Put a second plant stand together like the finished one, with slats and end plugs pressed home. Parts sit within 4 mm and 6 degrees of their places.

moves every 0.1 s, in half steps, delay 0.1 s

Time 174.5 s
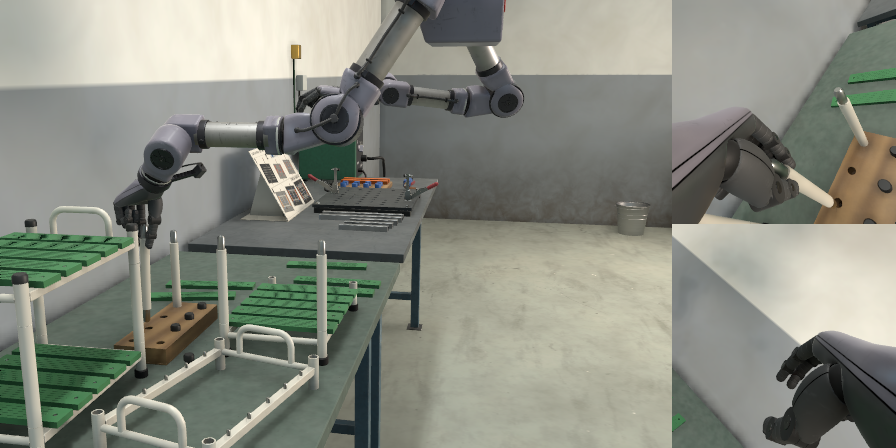C513 R482534724437578500423437490043t515518624i523576625m505576625r489540566l473538559e612518723 L403585593496600501575503434011t514467625i521442627m505442625r488459557l473462552e501524578

Lr500499499l500499499
L511496504
L533490509
L559484513
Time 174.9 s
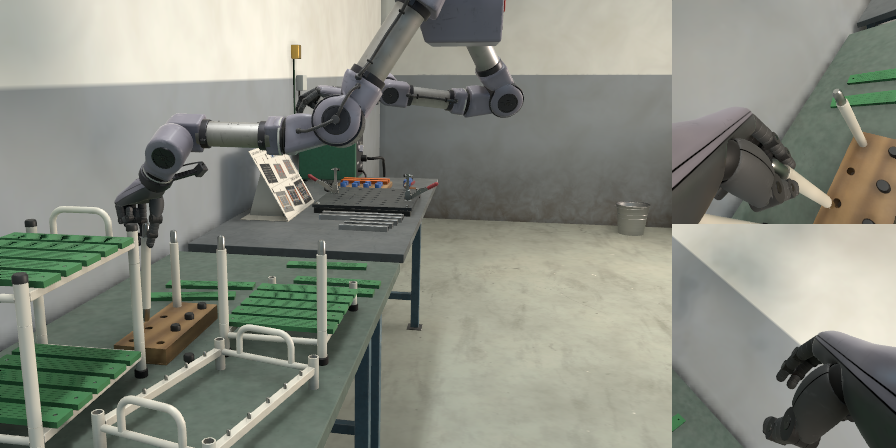C513 R482534724437578500423437490043t515518624i523576625m505576625r489540566l473538559e612518723 L406584593496600501575503434011t514467625i521442627m505442625r488458556l472461551e504526578

L579480515503500499500
L587478516
L589476519501500496500
L589476519501500496500
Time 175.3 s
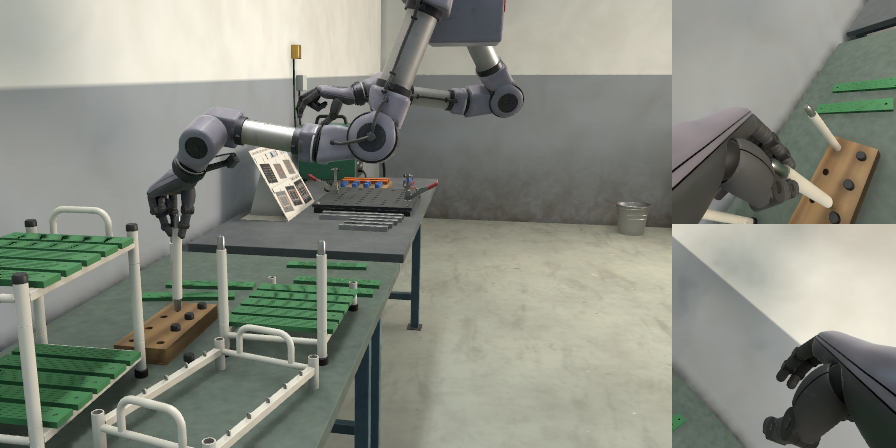C513 R482534724437578500423437490043t515518624i523576625m505576625r489540566l473538559e612518723 L424579597497600501575503434011t514467625i521442627m505442625r488458556l472461551e522534577

L589476519
L581478516
L566482516503500497500
L543488510
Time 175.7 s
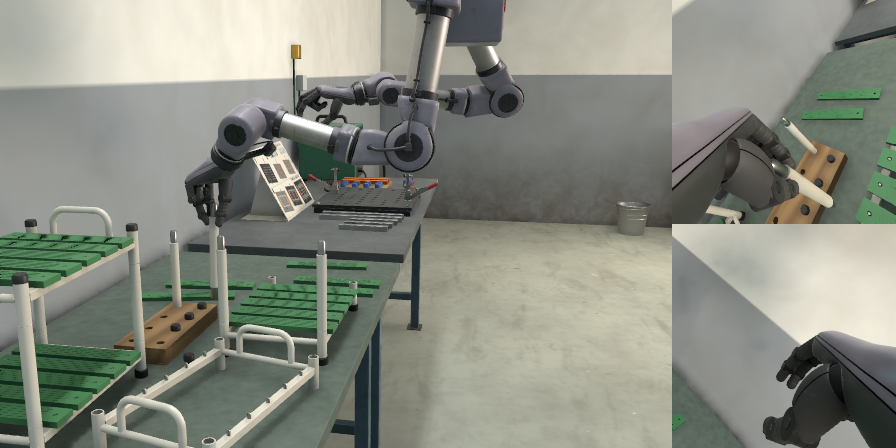C513 R482534724437578500423437490043t515518624i523576625m505576625r489540566l473538559e612518723 L441575600498600502575503434011t514467625i521442627m505442625r488458556l472461551e538537578

hold
L504498501
L500500500t504479493m500507497r500499500l500499499
hold
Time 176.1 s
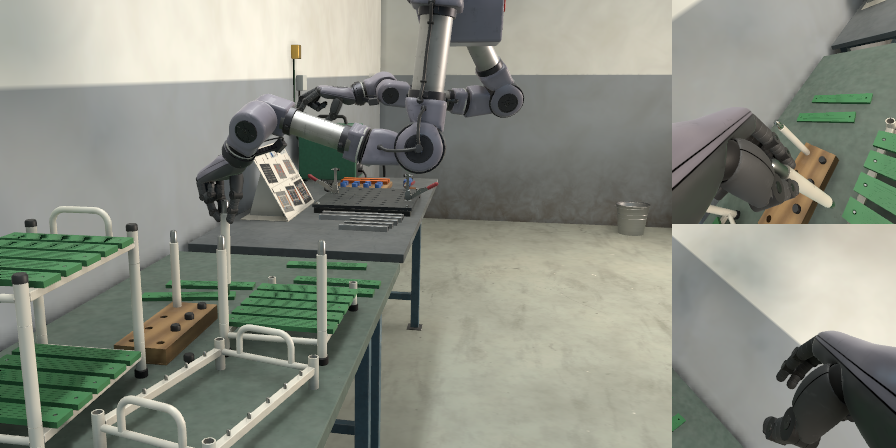C513 R482534724437578500423437490043t515518624i523576625m505576625r489540566l473538559e612518723 L443574601499600503575503434011t514467625i521442627m505442625r488458556l472460551e540537578

B498497495
B493487482
B485473463
B477462448
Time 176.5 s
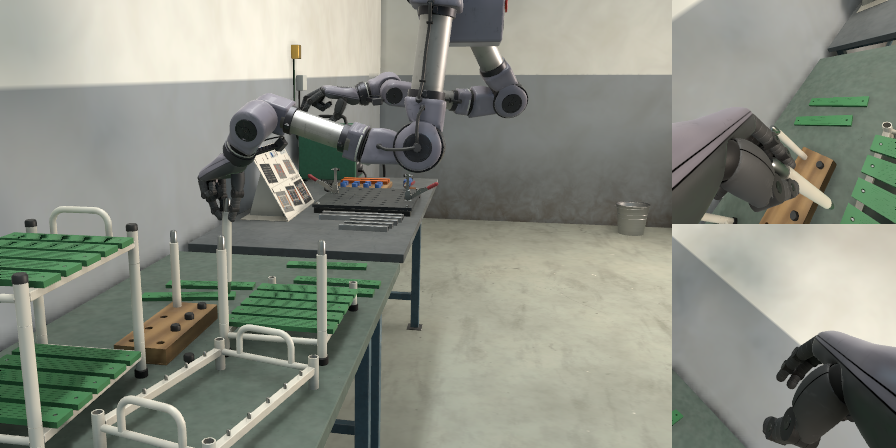C513 R490534732437578503422437494043t515518624i523576625m505576625r489540566l473538559e620518725 L445574611499600503572503430011t514467625i521442627m505442625r488457556l472460550e541537584

B473456439
B473457439
B476462446
B482470458
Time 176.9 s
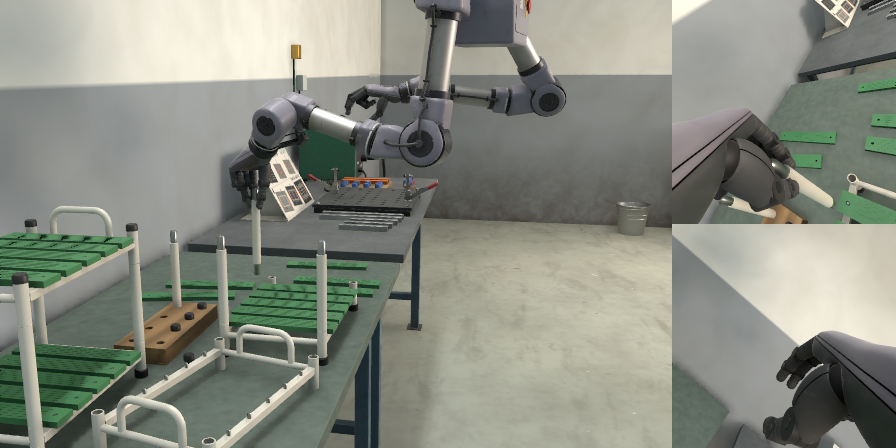C513 R523533759439578514422437507043t515518624i523576625m505576625r489540566l473538559e649518730 L458574649500600503558503419011t514467625i521442627m505442625r488457556l472460550e547537605

B491484478
hold
hold
hold
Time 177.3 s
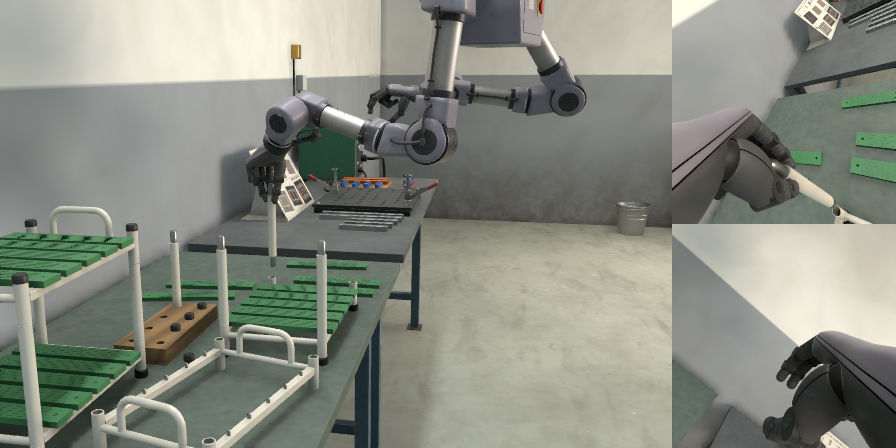C513 R531534764439578517423437510043t515518624i523576625m505576625r489540566l473538559e656518730 L461574656500600503555503417011t514467625i521442627m505442625r488457556l472460550e549537609

hold
hold
hold
L501508498
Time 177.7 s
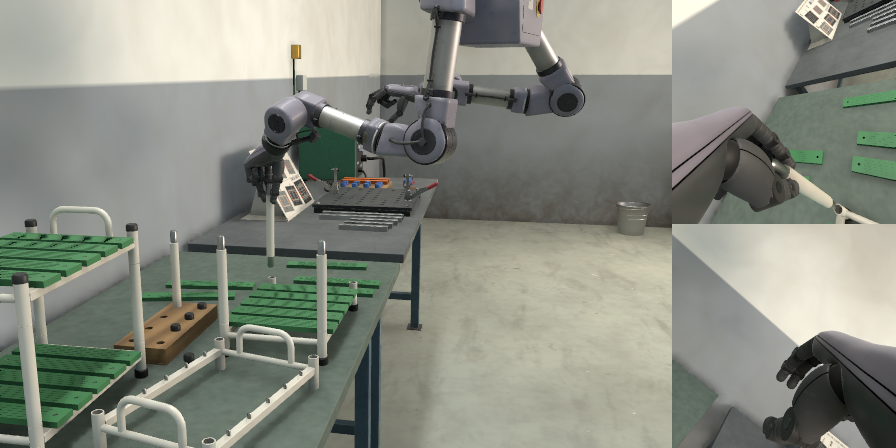C513 R531534764439578517423437510043t515518624i523576625m505576625r489540566l473538559e656518730 L461574656500600503555503417011t514467625i521442627m505442625r488457556l472460550e549537609

L501518498
L501522496498500499500
L501520498
hold
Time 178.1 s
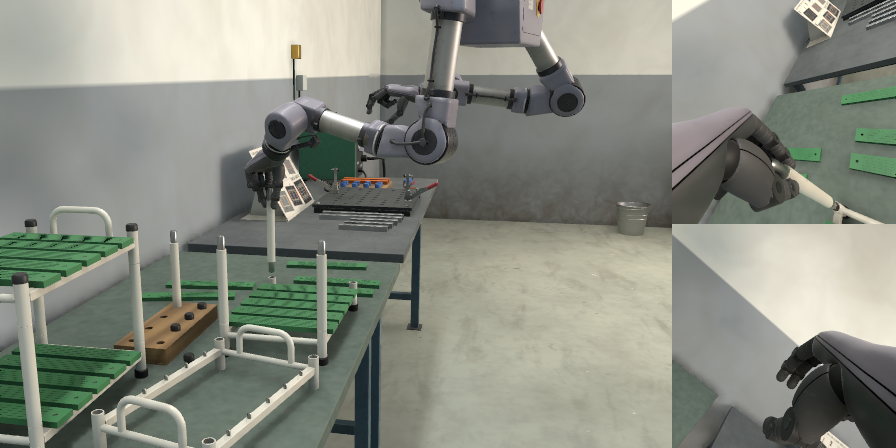C513 R531534764439578517423437510043t515518624i523576625m505576625r489540566l473538559e656518730 L462578655500600502555502417011t514467625i521442627m505442625r488457556l472460550e549537609

L500504500
hold
hold
L500498500
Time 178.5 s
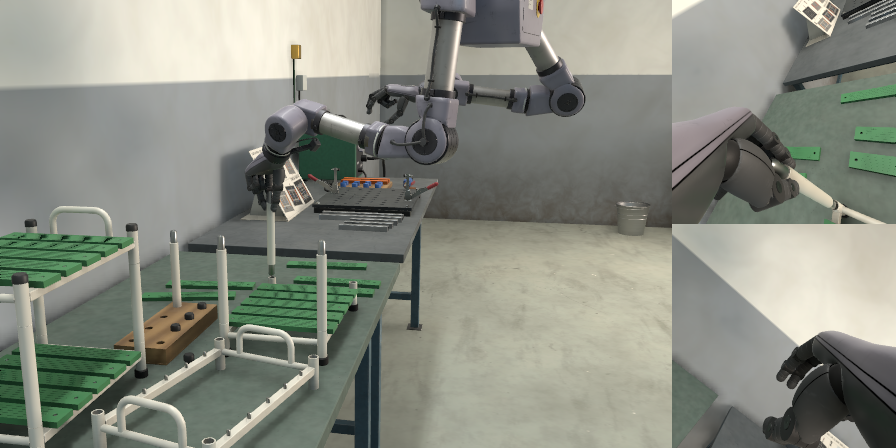C513 R531534764439578517423437510043t515518624i523576625m505576625r489540566l473538559e656518730 L462579655500600502555502417011t514467625i521442627m505442625r488457556l472460550e550537609

hold
hold
L498498499
hold
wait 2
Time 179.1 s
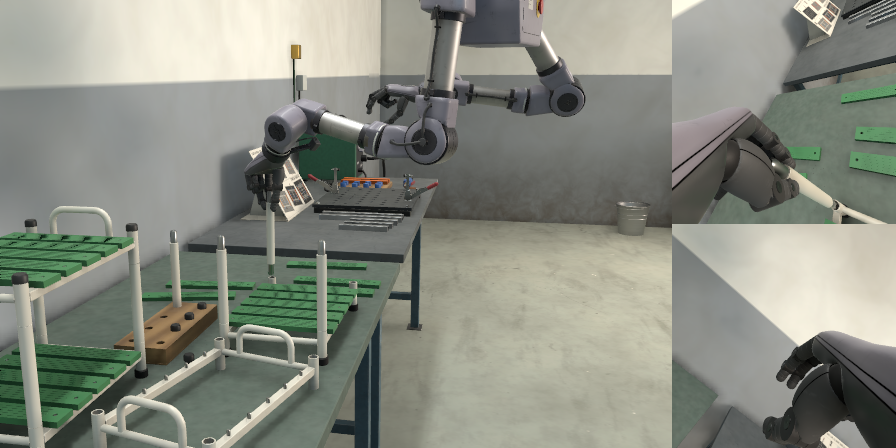C513 R531534764439578517423437510043t515518624i523576625m505576625r489540566l473538559e656518730 L461579655500600502555502417011t514467625i521442627m505442625r488457556l472460550e549537609

L501506498501500498500
L501514498501500496500
L500518500
L500516500
L500510500
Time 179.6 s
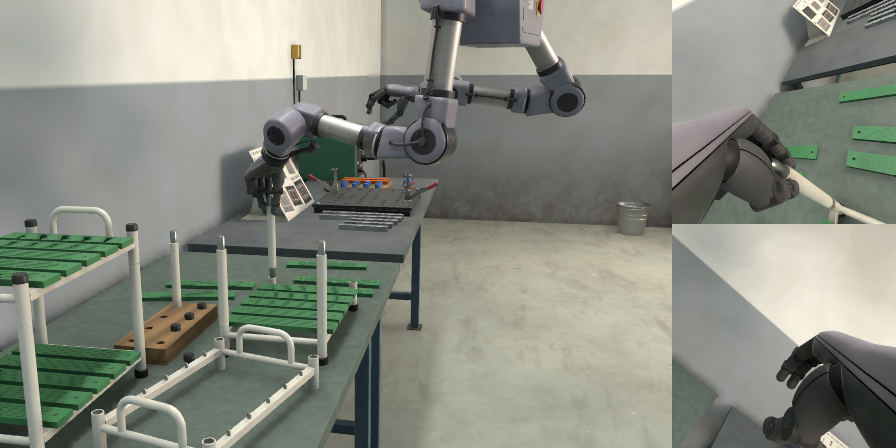C513 R531534764439578517423437510043t515518624i523576625m505576625r489540566l473538559e656518730 L462581655502600503555502417011t514467625i521442627m505442625r488457556l472460550e549537608

hold
hold
hold
L500508500t505479492m500506497
L500520500t504484495i499511496m500505498
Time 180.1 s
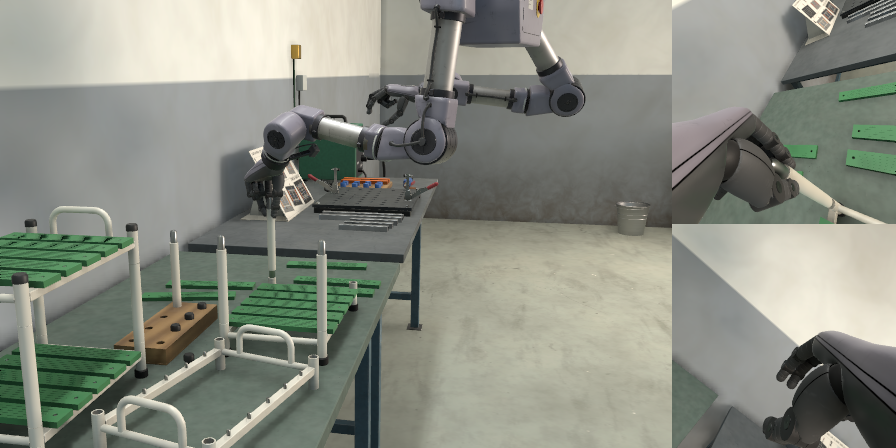C513 R531534764439578517423437510043t515518624i523576625m505576625r489540566l473538559e656518730 L462583655501600503555502417011t514467625i521442627m505442625r488457556l472460550e549537608

L502524501t501495499i500504499m500502499
L503522499t499501500i500501500m500499500
Li500500499
Lt499500500i500500499m500499500
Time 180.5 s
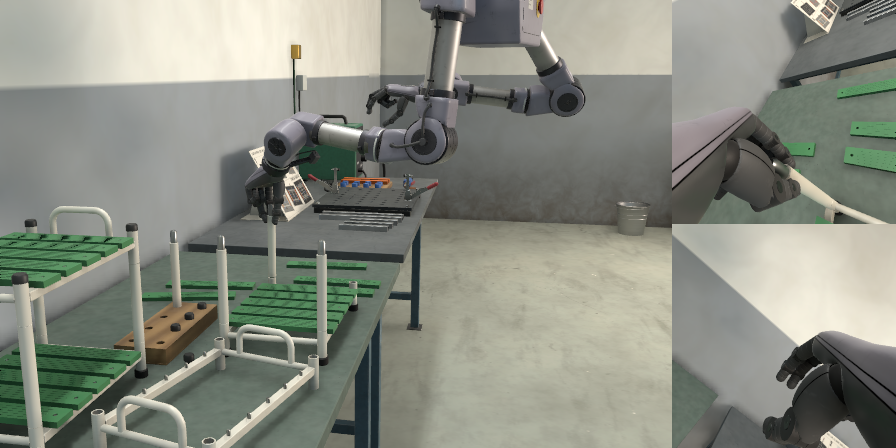C513 R531534764439578517423437510043t515518624i523576625m505576625r489540566l473538559e656518730 L462587655502600503555502417014t515469625i522440627m505441625r488457556l472460550e549537608

L500502500t500501500i500499500m500499500
L500496500t500502500i500497500m500497500
L500472500t500506499i501492499m500493500r500501503l500501502
L498446499t500499499i500498499m500499500r500501505l501502505
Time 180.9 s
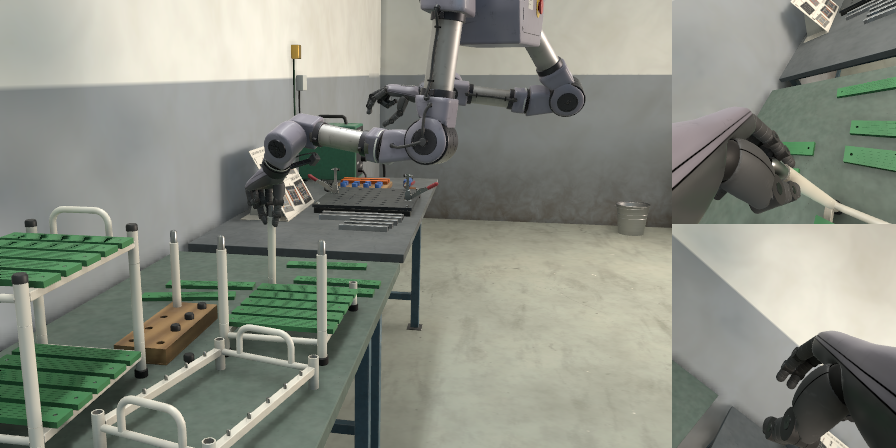C513 R531534764439578517423437510043t515518624i523576625m505576625r489540566l473538559e656518730 L462586655502600503555501417018t515471625i522438626m505439625r488457556l472460551e549537608

L487434494500498500500t500501499i500497499m500497500r500501505l501502505
L471436484500496500500t500503500i500497500m500495500r500501505l500501505
L441464468499492502500i500496500r500501504l500501504
L416498455499488502500t500502500m500497500r500501504
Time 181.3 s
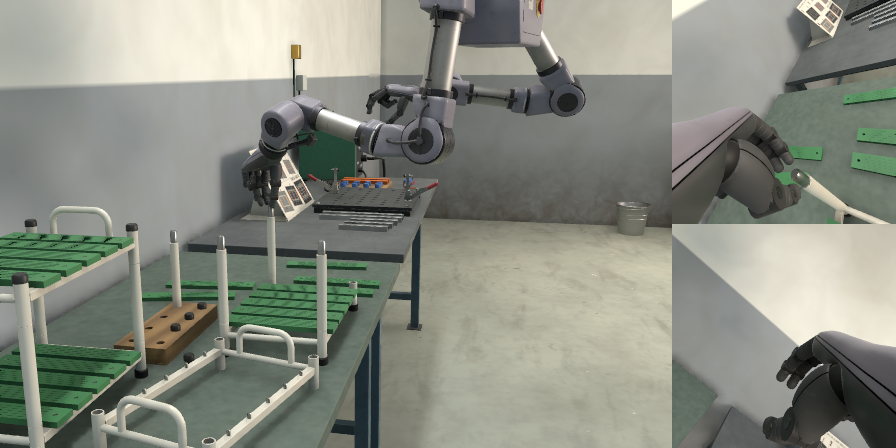C513 R531534764439578517423437510043t515518624i523576625m505576625r489540566l473538559e656518730 L458574653501600503557502418027t514474624i522433625m505433625r489459563l473462557e543536604

L402514447499486502500l500500502
L398516445499486502500
L398518445499486504500
L400516446499484504500
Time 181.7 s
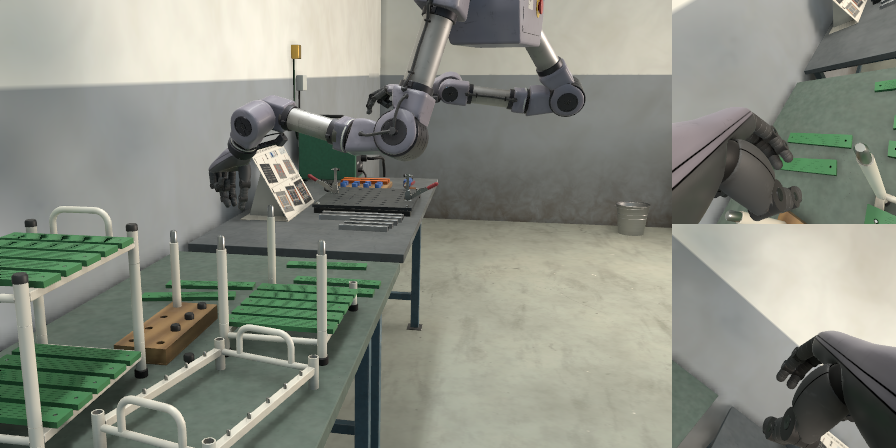C513 R531534764439578517423437510043t515518624i523576625m505576625r489540566l473538559e656518730 L437576642500600502565502424029t515475624i522431626m505431625r489459566l473462559e527531598

L400516446499484504500
L402516447498486506500
L414514455498488506500
L432512463499490504500
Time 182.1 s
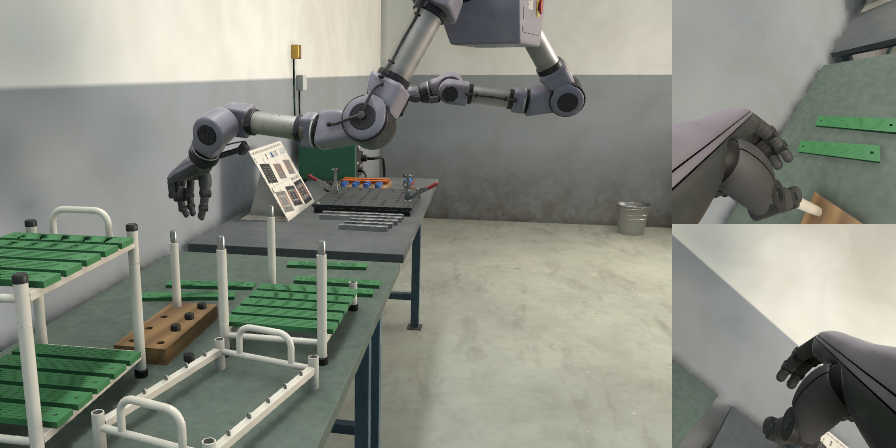C513 R531534764439578517423437510043t515518624i523576625m505576625r489540566l473538559e656518730 L416580630497600502572503431029t515475624i522431626m505431625r489459566l473462559e511524599

L461508479499494502500
hold
hold
hold
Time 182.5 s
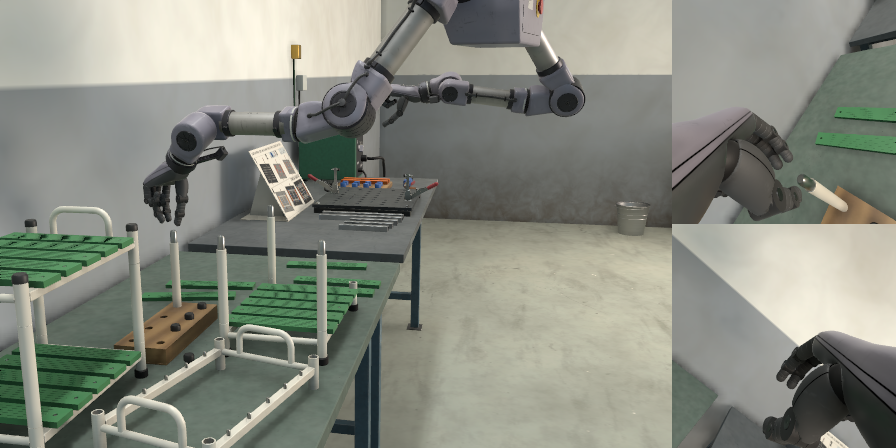C513 R531534764439578517423437510043t515518624i523576625m505576625r489540566l473538559e656518730 L409581627497600502575503434029t515475624i522431626m505431625r489459566l473462559e507521600

hold
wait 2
L500502500
hold
hold
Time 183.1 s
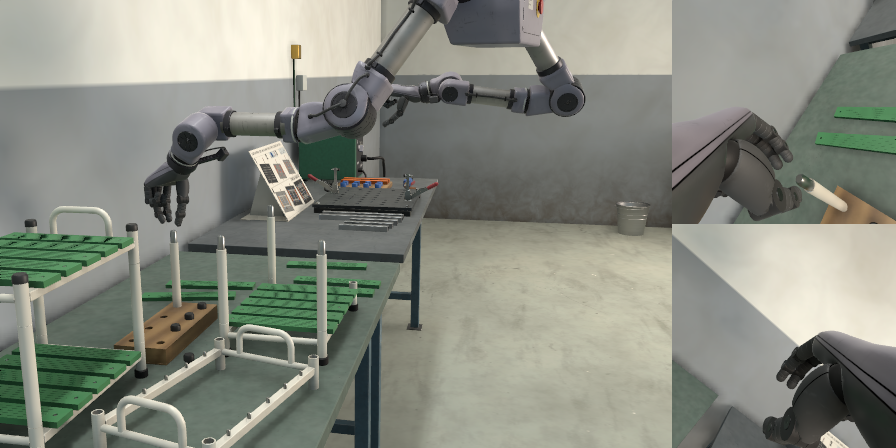C513 R531534764439578517423437510043t515518624i523576625m505576625r489540566l473538559e656518730 L410581627496600501575503434029t515475624i522431626m505431625r489459566l473462559e507521600

hold
L501518503498500499500
L505538504
L506550502
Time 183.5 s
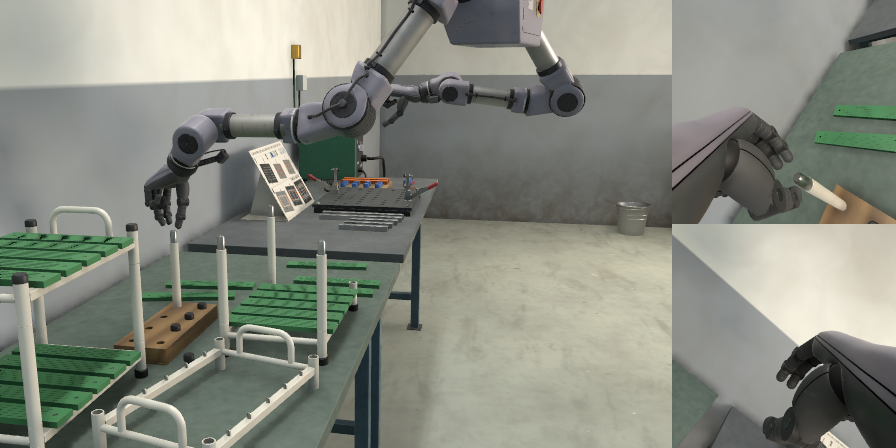C513 R531534764439578517423437510043t515518624i523576625m505576625r489540566l473538559e656518730 L410585627497600501575503433029t515475624i522431626m505431625r489459566l473462559e507521602

L503550499
L498546499
L500542500
L500526500
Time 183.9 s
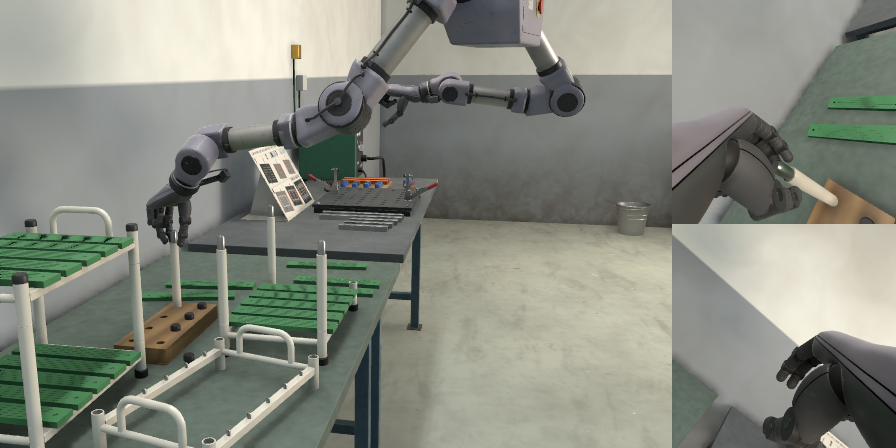C513 R531534764439578517423437510043t515518624i523576625m505576625r489540566l473538559e656518730 L410595627497600501575503433029t515475624i522431626m505431625r489459566l473462559e504519606

hold
hold
Lt500499500i500503500m500502500
Lt500495500i499506500m500505500
Lm500505500
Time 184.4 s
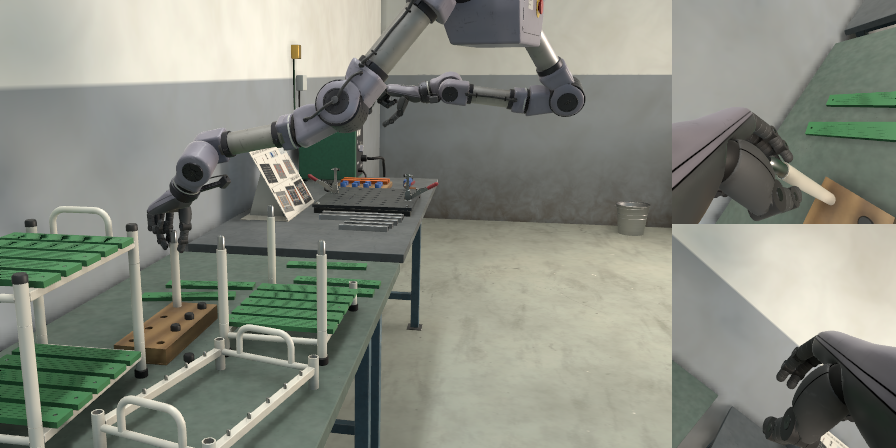C513 R531534764439578517423437510043t515518624i523576625m505576625r489540566l473538559e656518730 L410596627497600501575503433027t515474624i522433626m505432625r489459566l473462559e504519606

Lt500496500i499506500m500505500
Lt500496500i499506500m500505500
Li499506500m500505500
Lt500499500i500503499m500505500
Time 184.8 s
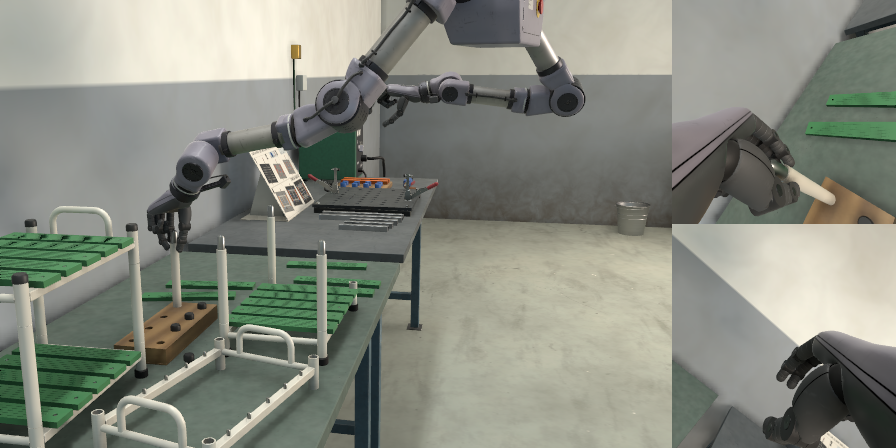C513 R531534764439578517423437510043t515518624i523576625m505576625r489540566l473538559e656518730 L410596627497600501575503433015t514469624i522440626m505439625r489459566l473462559e504519606

Lt501501500i500501499m500505500
Lt501496499i500504499m500501499
Lt501487497i499507498m500503498r500500498l500500498
Lt501484495i499509497m500504497r500500497
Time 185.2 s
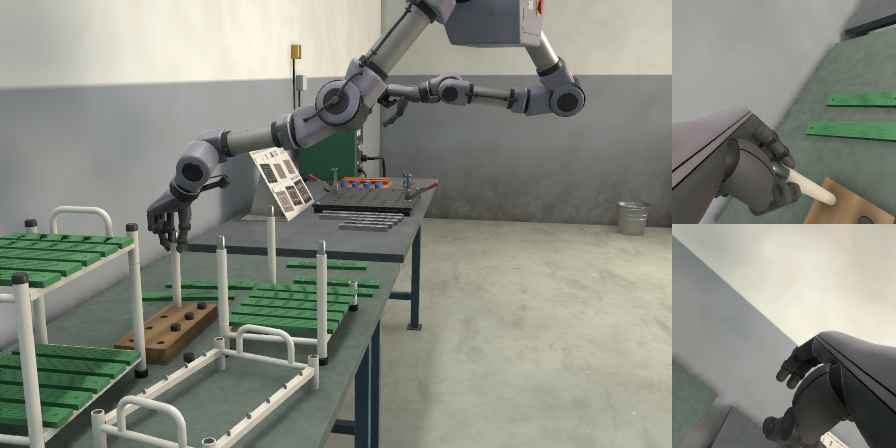C513 R531534764439578517423437510043t515518624i523576625m505576625r489540566l473538559e656518730 L410596627497600500575503433014t515470624i521442626m505442625r489459566l473462559e504519606

Lt501485496l500500497
L500496500m500505498r500500497
L500478500t502486496i499509497m500506498r500500497l500500498
L500456500l500500498
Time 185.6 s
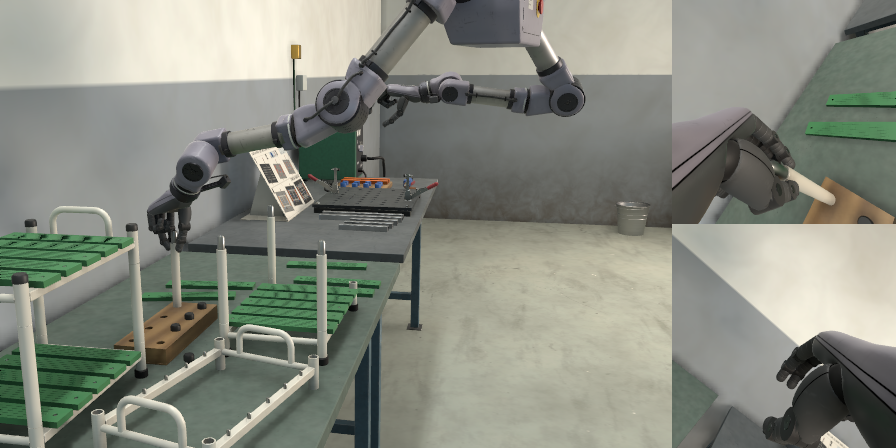C513 R531534764439578517423437510043t515518624i523576625m505576625r489540566l473538559e656518730 L410595627497600501575503433012t514468624i521442626m505442625r489459562l473462556e504520605

L500446500t502485495i499510497m500506497r500500497l500500498
L500448500t502484495l500499498
L500470500t503482494i499511496m500507496r500499497l500499498
L500488500t503481494i499512496l500499498
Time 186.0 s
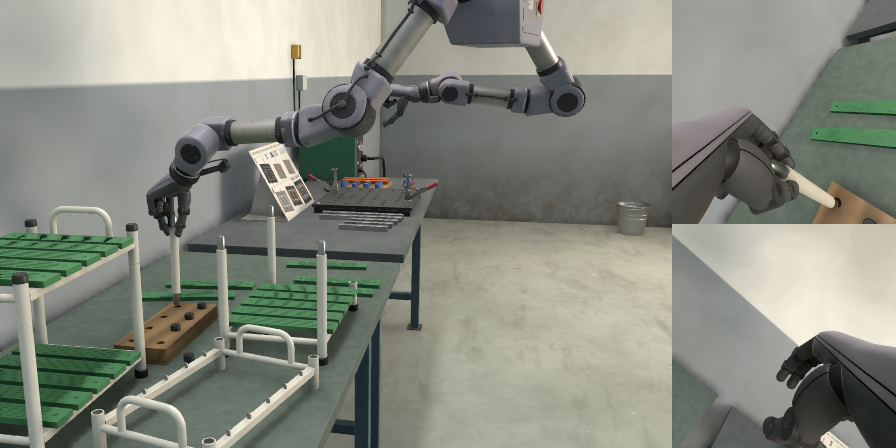C513 R531534764439578517423437510043t515518624i523576625m505576625r489540566l473538559e656518730 L410585627496600500575503433011t514468624i521442626m505442625r488459558l473462554e507521602

Lr500499498l500499498
Lm500507497r500499499
L500496500
L508478502500502500500
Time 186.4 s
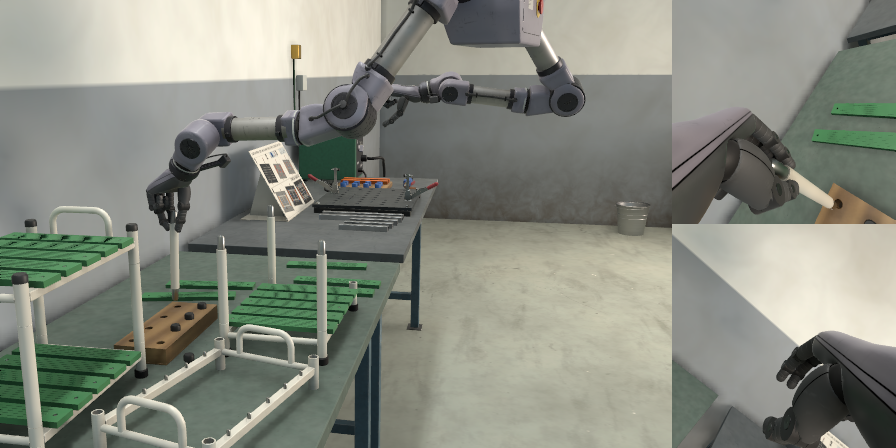C513 R531534764439578517423437510043t515518624i523576625m505576625r489540566l473538559e656518730 L410585627497600500575503433011t514468624i521442626m505442625r488458556l472460551e507521602

L522462505500506500500
L554468509500516500500
L587484516501526498500
L608498518501532498500
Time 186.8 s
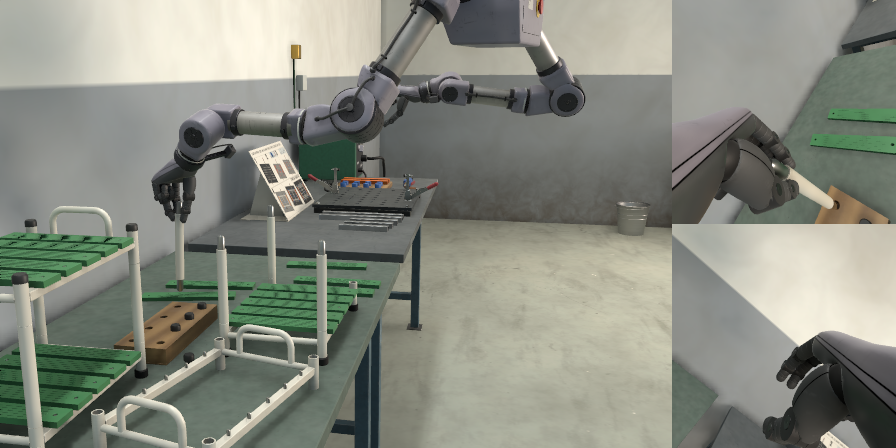C513 R531534764439578517423437510043t515518624i523576625m505576625r489540566l473538559e656518730 L418579629496600500569503428011t514468624i521442626m505442625r488458556l472460551e517526595

L606500518501532498500
L606500518501534498500
L605500520501532496500
L607502520501532496500
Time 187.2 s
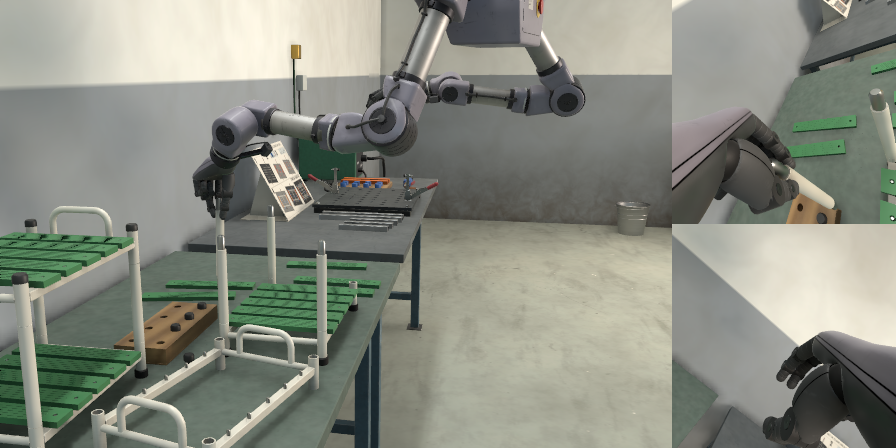C513 R531534764439578517423437510043t515518624i523576625m505576625r489540566l473538559e656518730 L441578632497600501550502414011t514468624i521442626m505442625r488458556l472460551e531529586

L609502521501534496500
L607502520503534499500
L605500520503532499500
L610502519501532496500
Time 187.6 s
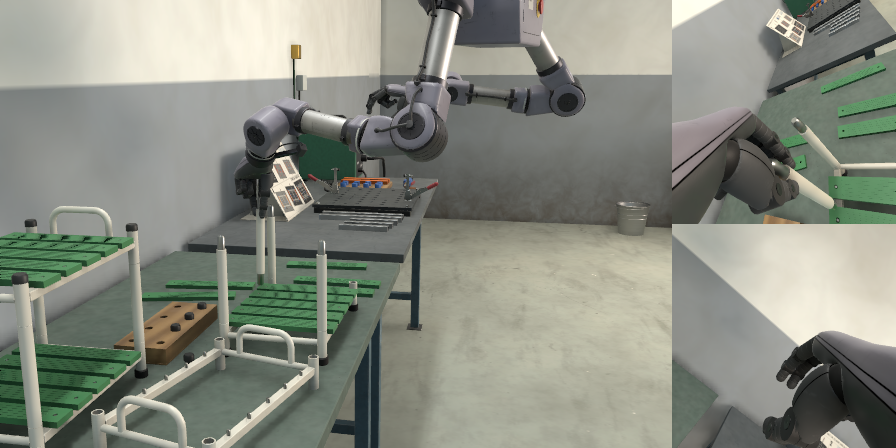C513 R531534764439578517423437510043t515518624i523576625m505576625r489540566l473538559e656518730 L463579637498600502529502404011t514468624i521442626m505442625r488458556l472460551e545531581

L609502521501534496500
L607502520501534498500
L609500521501532498500
L607500520501532496500
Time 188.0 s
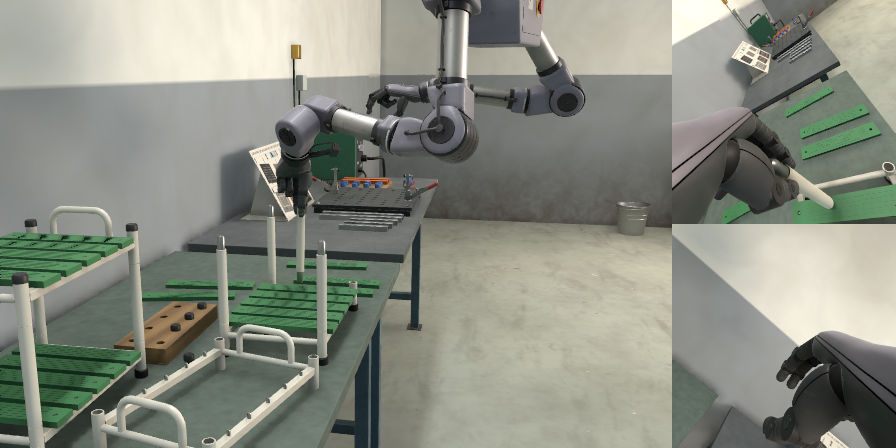C513 R531534764439578517423437510043t515518624i523576625m505576625r489540566l473538559e656518730 L486579641499600502505502400011t514468624i521442626m505442625r488458556l472460551e560532583

L603502519501532496500
L591502517501528498500
L579502515501524498500
L546500509
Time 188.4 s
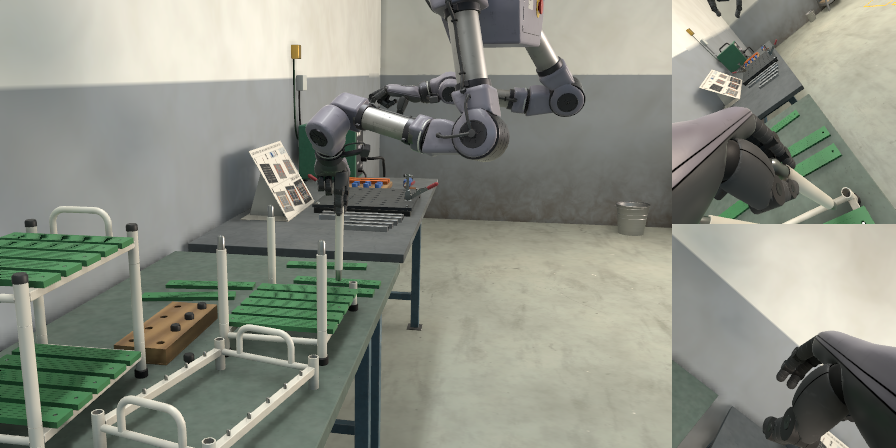C513 R531534764439578517423437510043t515518624i523576625m505576625r489540566l473538559e656518730 L507579644501600502484502401011t514468624i521442626m505442625r488458556l472460551e575532591

L516500503499506497500
L500500500
hold
hold
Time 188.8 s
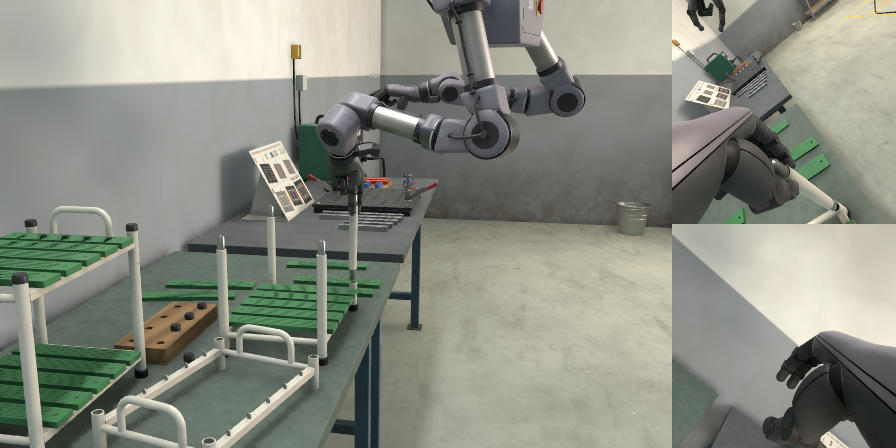C513 R531534764439578517423437510043t515518624i523576625m505576625r489540566l473538559e656518730 L511579645502600502480502402011t514468624i521442626m505442625r488458556l472460551e576532592

L500506500501500498500
L498514499501500496500
L498518499
L498518499
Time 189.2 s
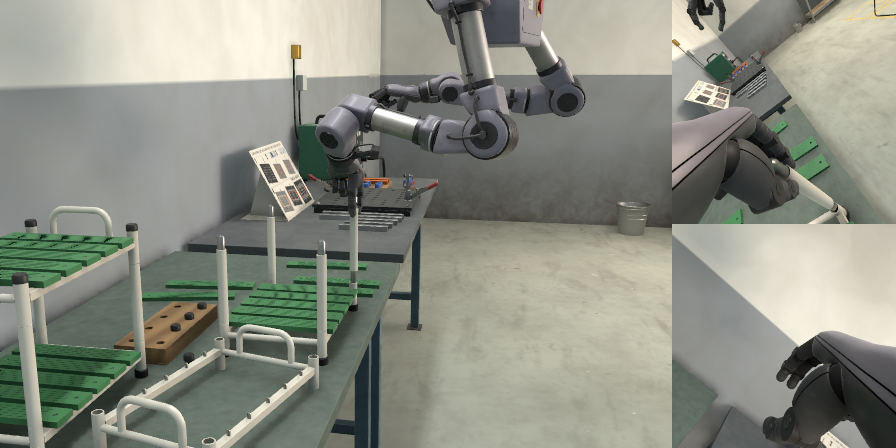C513 R531534764439578517423437510043t515518624i523576625m505576625r489540566l473538559e656518730 L511581645503600502480503402011t514468624i521442626m505442625r488458556l472460551e575533592

hold
hold
L500500500
hold
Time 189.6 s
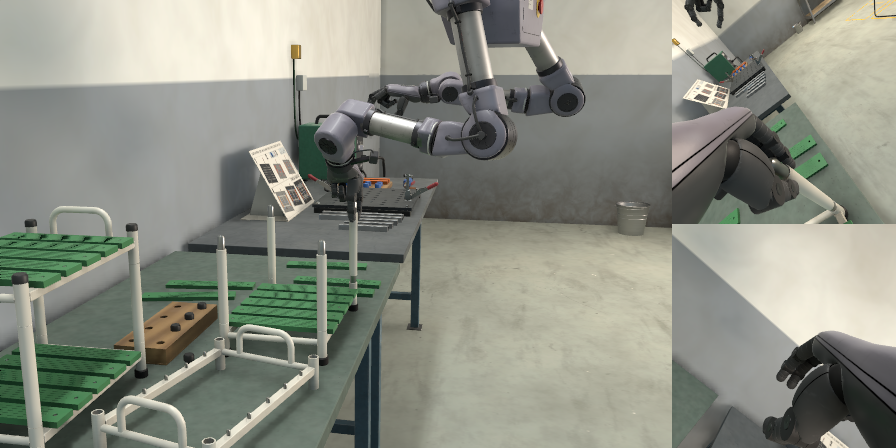C513 R531534764439578517423437510043t515518624i523576625m505576625r489540566l473538559e656518730 L511583645503600502480503402011t514468624i521442626m505442625r488458556l472460551e575533592

R499502502
R494516511499502496500 L500508500
R488534523499504489500t500502500i500498500m500498500 L500520500t502486496i499510497m500505498
R479554537499506483500t500501500i500499500 L499524502t501495499i500503499m500502499
R474570548499508477500t501511499i500495499m500495499r500500499l500500499 L499520502t500501500i500499500m500499500
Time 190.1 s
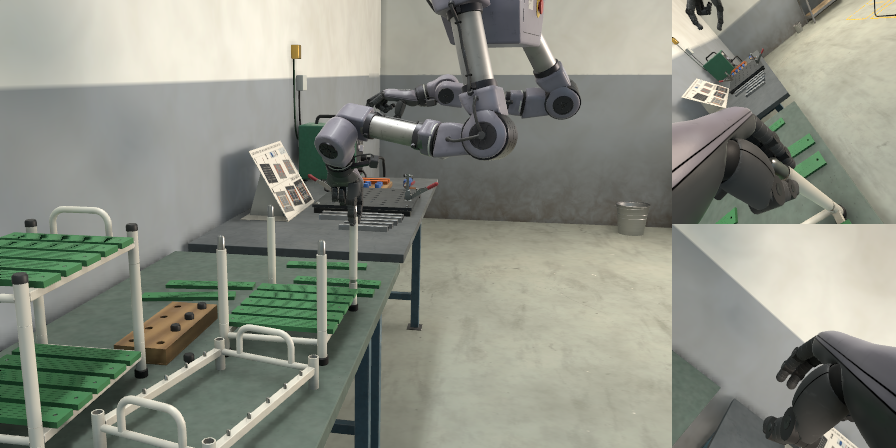C513 R529541769445582518419443513041t515519624i523575625m505575625r489540566l473538559e651521730 L511586645504600502480503402012t514468624i521441626m505442625r488458556l472460551e576533593

R467580550496506473500t500501500i500499500m500499500r500501500l500500501 L499512502
R462582544493502470500t500501500i500499500m500499500r500501500l500500501 Li500499500m500499500
R456582538491498470500t501513497i499493499m500492498r500500498l500500499 L500502500t500501500i500499500m500499500
R451578528489496469500t500499500i500499500m500499500r500499500l500500499 L498496499t500503500i500497500m500497500
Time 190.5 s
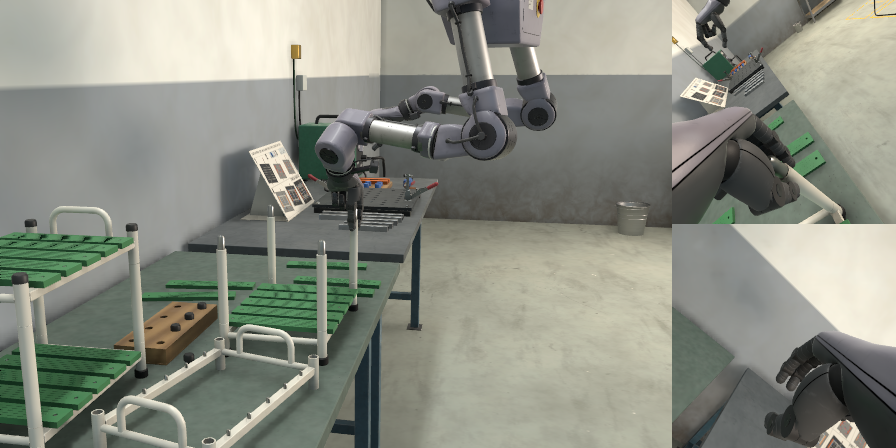C513 R522558778463592515409461516030t516525623i523571625m505571625r489541566l473538560e634530733 L511588646503600502480503402015t514470624i522439626m505440625r488458556l472460551e576533594

R447568514487490470500t500504500i500498500m500498500 L498482499t500506500i501493499m500493500r500501503l500501502
R442556502485486474500t499493502i500503501m500503501r500500501l500500501 L500466500t501504500m500494500r500501505l500501504
R439542493484480478500 L502450501i500496499r500502506l500501505
R440532483483478482500 L500442500t501499500i500499500r500501506l500501505
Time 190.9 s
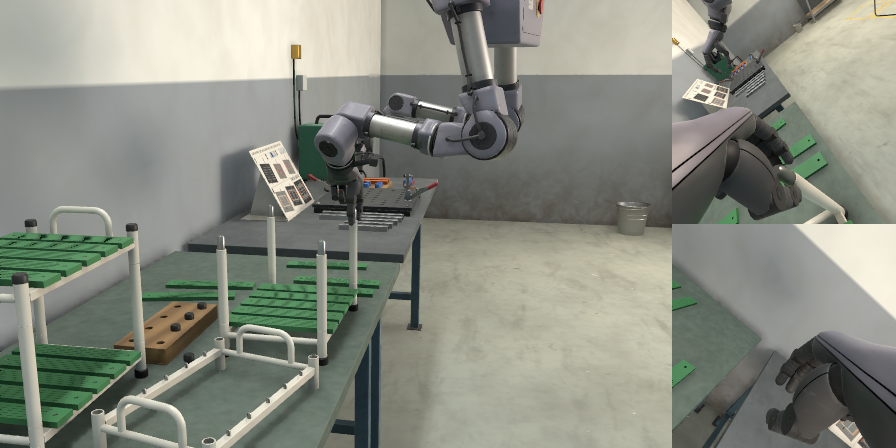C513 R510571779481598502402481510031t515524624i523571625m505570625r489540566l473538560e612534735 L511581645503600502480503402027t515475624i522433625m505434625r489459561l473462555e576533593

R440518476482474484500t500498500 L500446500t500498500l500501504
R442508471483474486500 L498460499i500501500r500500503
R443498469484472491500 L482476505501492498500
R446492465484470492500 L459488510501484498500t500501500i500499500m500498500
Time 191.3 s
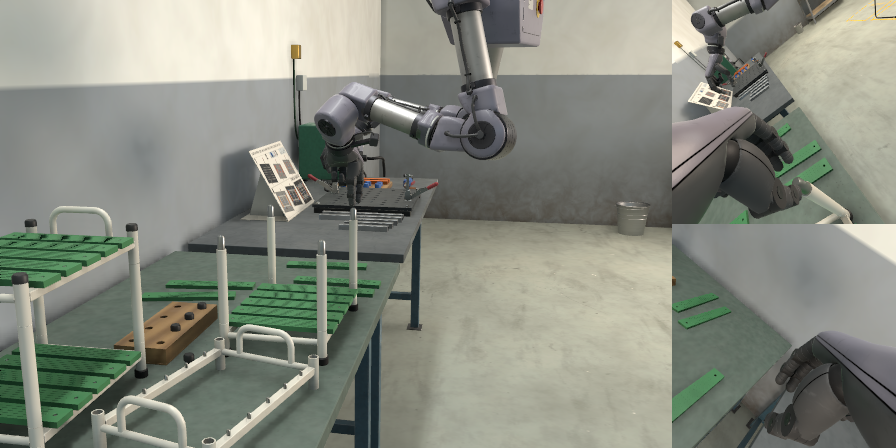C513 R498574772492599487401491492034t515522624i523571626m505571625r489540566l473538560e592533737 L509572646503600502482503402025t515473625i522433625m505434625r489460566l473463559e574533591

R449482464485470495500 L433490518502476501500t500505500i500495500m500495500
R450476460484470497500 L413488526502470501500
R454472462486470498500 L405488532504466499500t500503500
R456468462485468499500 L403488533505464497500
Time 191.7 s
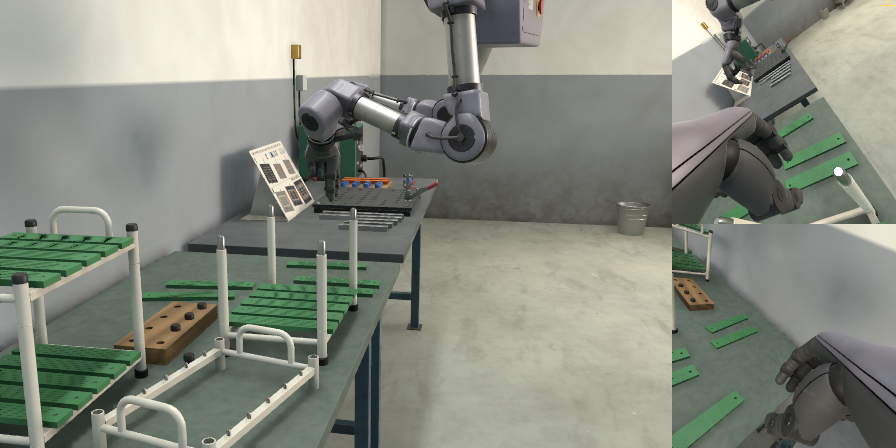C513 R488570764499597475405492471034t515522624i523571626m505571625r489540566l473538560e577528739 L492570651503600505503505400034t515478625i523429625m505429625r489460566l473463559e562535594

R458464461487468502500 L406486530504466499500
R463462460487470502500 L407486533506466500500
R464458461489468503500 L407488535509466499500
R468454462488468504500 L407488535509466499500
